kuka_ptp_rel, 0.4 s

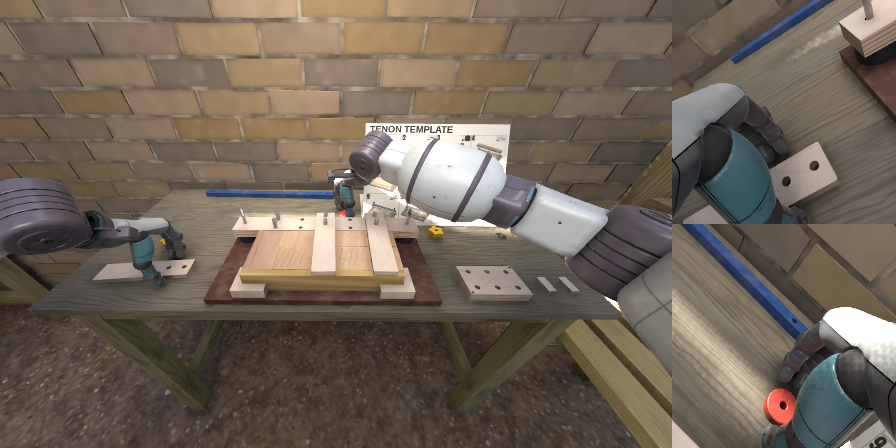R joints 117 23 -80 88 58 -67 42, 869 78 22, 0 0 -100, 90 43 0, 53, tips 21 21 153, 30 95 155, 6 95 154. L joints 96 98 -66 132 58 -61 59, 572 474 21, 0 0 -100, -97 -24 0, 67, tips 21 -15 153, 30 -101 155, 6 -102 155. Torso joints 282. Camera 263 13 425, 79 12 -60, 15 -99 0

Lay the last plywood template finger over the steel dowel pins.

R: PTP_REL {A1 -0.16, A2 -0.05, A3 -0.04, A4 -0.07, A5 -0.15, A6 0.11, A7 0.02}
R: GRIP(52.6)
L: PTP_REL {A1 -0.19, A2 -0.05, A3 -0.17, A4 -0.05, A5 -0.30, A6 0.22, A7 0.16}
L: GRIP(66.4)
